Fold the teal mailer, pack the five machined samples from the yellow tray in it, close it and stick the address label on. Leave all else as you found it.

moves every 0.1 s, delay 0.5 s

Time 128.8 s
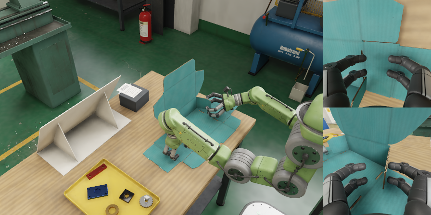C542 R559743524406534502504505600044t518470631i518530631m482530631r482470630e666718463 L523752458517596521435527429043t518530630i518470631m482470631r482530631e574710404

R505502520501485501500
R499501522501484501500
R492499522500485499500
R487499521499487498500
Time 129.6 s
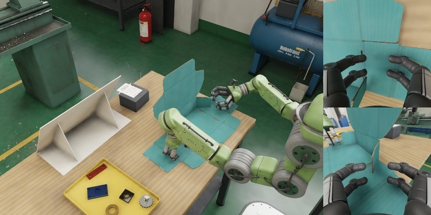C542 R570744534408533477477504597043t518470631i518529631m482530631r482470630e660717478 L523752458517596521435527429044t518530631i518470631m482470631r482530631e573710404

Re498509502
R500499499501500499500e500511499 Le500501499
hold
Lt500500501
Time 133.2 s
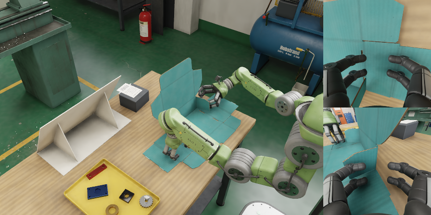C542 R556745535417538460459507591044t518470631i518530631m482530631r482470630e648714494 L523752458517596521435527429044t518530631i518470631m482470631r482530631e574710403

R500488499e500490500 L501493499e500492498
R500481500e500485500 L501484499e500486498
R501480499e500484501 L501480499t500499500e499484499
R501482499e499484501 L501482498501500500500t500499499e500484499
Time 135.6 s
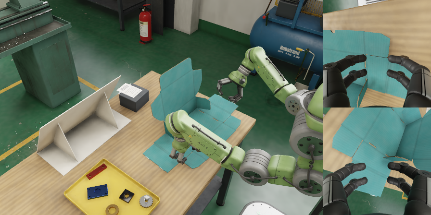C542 R585734524453584472412453507044t518470630i518530631m482530631r482470630e655705481 L531742444518596523436529429044t518530631i518470631m482470631r482530631e585700394

R508531482506480497500 L503514498
R504516492502491498500
hold
hold
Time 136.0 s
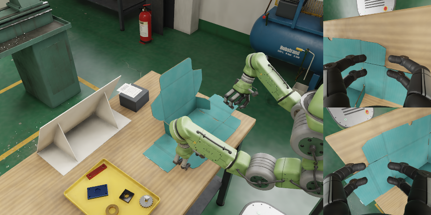C542 R593740510473594479424466444044t518470630i518530631m482530631r482470630e659707471 L534746440518596523436529429044t518530631i518470631m482470631r482530631e589702391

hold
hold
R499506499 L502506501
R498512499 L503511503
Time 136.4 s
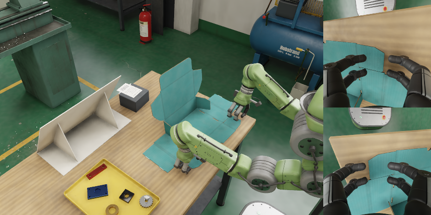C542 R596749505480596480435471430044t518470630i518530631m482530631r482470630e661711468 L534749439518596523436529429044t518530631i518470631m482470631r482530631e589704391

R497510497 L505509504
R495503494 L506503505
R495501493 L507501506501500500500
R495501493499500501500 L506501505502500499500
R497497495495500505500t500502501 L504497504505500496500
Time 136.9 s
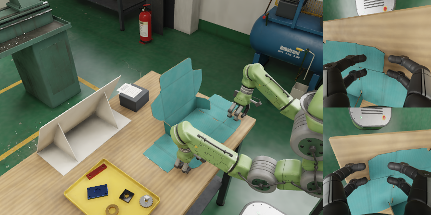C542 R595750505480596479435471430044t518470630i518530631m482530631r482470630e660712468 L535751440518596523436529429044t518530631i518470631m482470631r482530631e590705391

R499493497491500509500t500503500i500497499m500497499r500505499 L503493502509500492500i500504499m500503499r500495499
R499490498488500511500t500506499i500494498m500494498r500509498 L502491501512500489500t500493498i500508497m500508497r500489497
R499489498487500512500 L502489501513500488500t500489497i500512496m500512496r500484495
R500489498487500512500 L502489501513500488500t500490497i500509497m500509497
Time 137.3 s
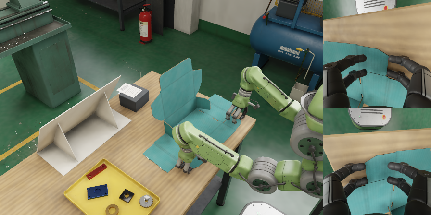C542 R594752504480596480435472430046t518468630i518530631m482530631r482469631e660713467 L537752442517596523435529429046t518532631i518470631m482470631r482531631e591706391

R500490496488500512500 L503490502513500489500t500495499i500500501m500500501r500491498
R499490496488500512500 L504492502513500489500i500496502m500496502r500495500
R498490495487500512500 L505492503513500489500
R498488494486500512500 L507490503513500487500t500500502i500496501m500496501r500498501
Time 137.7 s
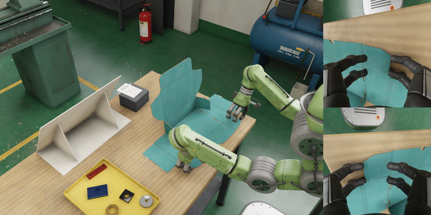C542 R593749504471590469438457434045t518465632i518526629m482526629r482466631e661711469 L537749442527590533439543433042t518534631i518475629m482475629r482533631e588703390

R497487492486500512500t500503501i500501500m500501500r500506500 L508488505513500487500t500498501i500496501m500496501
R497493490t500503501i500502501m500502501r500503501 L509493505t500499502i500496501r500499502
R497500489497500502500t500500502i500503501m500503501r500501502 L510500504502500498500m500497501r500500502
R495503485502500498500i500503501r500499502 L514503506498500502500t500501502i500498500r500502502
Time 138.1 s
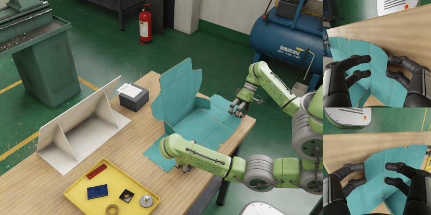C542 R594744504457579456446439442040t518468630i518524629m482524629r482468630e662710470 L536744442539579548447562442035t518529629i518478629m482477629r482528629e583699389

R492504480503500496500m500502500r500497503 L518503510496500503500i500498500
R491505476503500495500i500502500r500496504 L522504511495500503500t500503503m500499500
R492508475503500496500m500502501 L523506511496500502500t500504505m500499500r500505505
R494504484502500498500t500496503i500503501m500502501r500495504 L515504508498500501500i500499500
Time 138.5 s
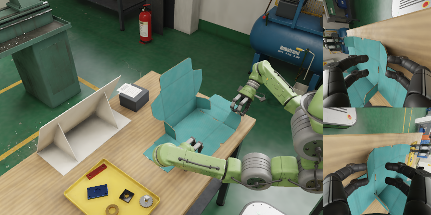C542 R593739503449567447454426451036t518473628i518525629m482525629r482474627e662708471 L537739442548567557455574451037t518528628i518474630m482474630r482526628e581697388

Ri500502501m500502501 Lt500501501i500498500m500498500r500502501
Rt500499500
hold
hold
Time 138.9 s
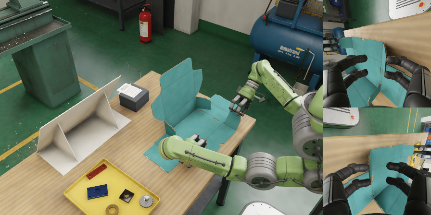C542 R591740496454574451450432446039t518472629i518528630m482528630r482473629e664710467 L543739445544573552450568446040t518528629i518472630m482472630r482527629e589699388

L501499499
Rr500501499 L492495494497502503500
L477488484493506507500
L465491478488507512500
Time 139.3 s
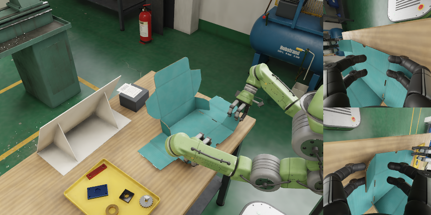C542 R590740494454575452449434445044t518470631i518530631m482529631r482470631e664710466 L546739447543574551450567445043t518530631i518470630m482470630r482529630e589699388

L462507477485504515500e482494507
L470526485484501516500
R501499499 L484540496485500516500
R501500499500502500500 L500536507490500512500
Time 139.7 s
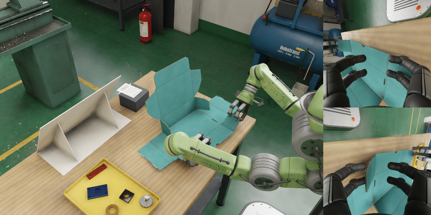C542 R590740494454575452449433445044t518470631i518530631m482530631r482470631e664710466 L542737444542578547445562444044t518530631i518470630m482470630r482529630e586696389

R501504500500506500500 L514518514499500503500
R499506498500507500500 L519499514507500493500
R497505495 L516488510513500486500
R495502492 L511482505516500483500
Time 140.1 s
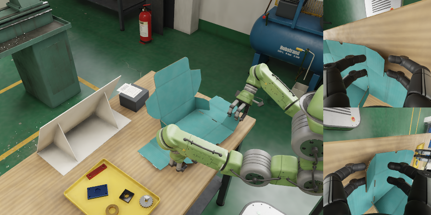C542 R590740494454575452449433445044t518470631i518530631m482530631r482470630e664710466 L529747438526593527433538436044t518530631i518470630m482470630r482530630e582699392

R495499491 L508478502518500482500
R495495490 L508479501514500486500
R496493490 L509483502507500493500
R497493492 L508489503502500498500
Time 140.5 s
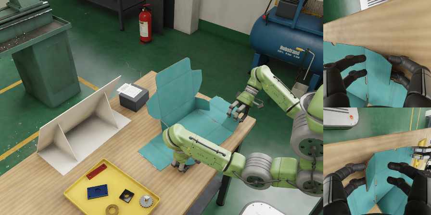C542 R589742493451575455445433449044t518470631i518530631m482530631r482470630e666712464 L535749443531589532435545439044t518530631i518470630m482470630r482530631e584701392

hold
L502498500
hold
hold
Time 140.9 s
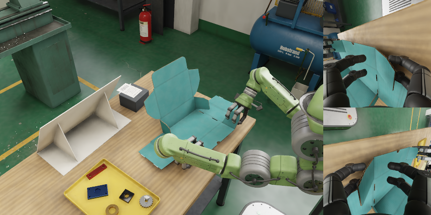C542 R586740489451575455445434449044t518470631i518530631m482530631r482470630e666712462 L538740444546575548445566449044t518530631i518470630m482470630r482530631e581695390

hold
hold
R502499500
hold
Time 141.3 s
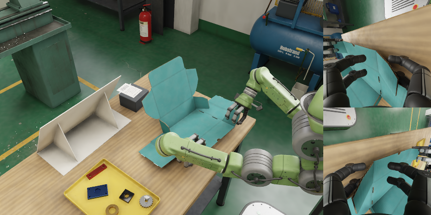C542 R586740488451575455445434449044t518470631i518530631m482530631r482470630e666711462 L539739445547574548446567449044t518530631i518470630m482470630r482530631e582694390

hold
hold
R506507505506500494500 L501507498494499506500
R511515511512499488500 L500515495488498513500
R512519512516499484500 L497520492484499517500
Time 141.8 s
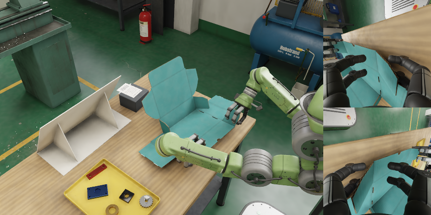C542 R586739489451575455445434449044t518470631i518530631m482530631r482470630e666711462 L539739445547574548446567449044t518530631i518470630m482470630r482530631e582694390

R511520511517499483500 L493520492483500517500
R509517508517500483500 L491517493483500517500
R506512506515500485500 L493513494485500516500
R504506503510500490500 L497507496491500510500
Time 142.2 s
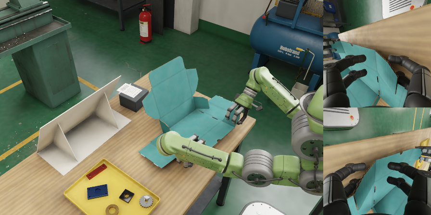C542 R588743491458582461441442444043t518470631i518530631m482530631r482470630e666711463 L539742444540581542441558443044t518530631i518470630m482470630r482530631e585697390

L500502498
hold
hold
R500500499501500500500t500503500i500497500m500497500r500503500 L502500500499500502500t500496500i500502500m500503500r500497500
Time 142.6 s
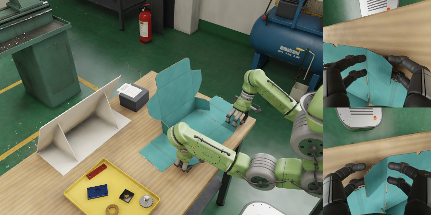C542 R592750495478596481431471434044t518470631i518530631m482530631r482470630e664711463 L535751441519596522431529433044t518530631i518470630m482470630r482530631e589702391

Rt500506500i500495500m500495500r500505500 L503502501497500503500t500494500i500505500m500505500r500495500
R501501498501500499500i500495500m500495500 L503502502496500504500r500495500
R501501498i500495500m500495500r500505500 L503501502497500503500t500497500i500505500m500505500r500495500
Rt500502500i500495500m500495500r500505500 L502501501498500502500i500505500m500505500r500495500
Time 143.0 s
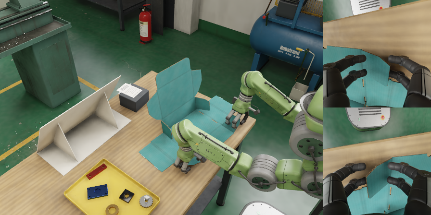C542 R593751495482597484430476433044t518470631i518530631m482530631r482470630e664711463 L535751440516597519430525433044t518530631i518470630m482470630r482530631e590703391

Ri500495500m500495500r500505500 Lt500499500m500505500r500495500
Rt500502500i500495500m500495500r500505500 Lt500498500i500505500m500505500r500495500
Rt500503500i500495500m500495500r500505500 Lt500497500i500504500m500505500r500495500
R500500500t500504500i500495500m500495500r500505500 Lt500497500i500504500m500505500r500495500
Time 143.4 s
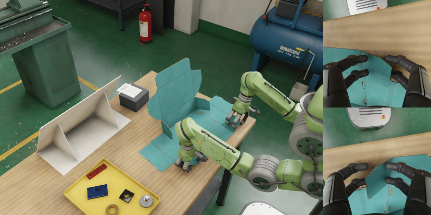C542 R593751495483598486430478432033t518476631i518524631m482524631r482475630e664712463 L535752441512598515429518432033t518524631i518475630m482475630r482525631e591704392

Rt500504500i500495500m500495500r500505500 L500499499t500496500i500504501m500505500r500495500
Rt500504500i500501500m500500499r500499500 Lt500496500i500504501m500505500r500494500
R501500500t500504500i500501500m500501500 Lt500496500i500505500m500505500r500494499
Rt500504497i500491495m500491495r500510495 L500501499t500495499i500506499m500506499r500493498
